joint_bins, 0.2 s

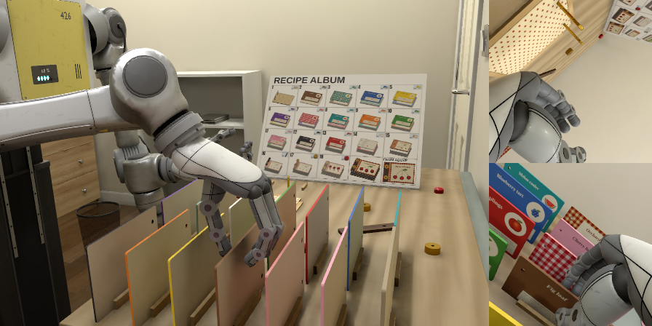R joints 39 56 -40 102 43 -66 42, 708 -338 952, 0 0 -100, 100 9 0, 24, tips 15 31 134, 25 71 135, 6 71 135, -11 71 131. L joints 7 2 -47 92 -92 -54 -95, 565 10 1012, 70 0 71, -71 -14 69, 27, tips 15 -29 134, 25 -72 135, 6 -72 135, -11 -73 131. Torso joints 773. Base. Camera 912 -821 1198, -36 90 -25, 93 36 -4

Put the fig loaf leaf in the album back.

128 128 128 129 128 127 129 58 128 128 128 128 128 128 128 128 128 128 128 128 128 128 128 128 128 128 128 68 128 128 128 128 128 128 128 128 128 128 128 128 128 128 128 128
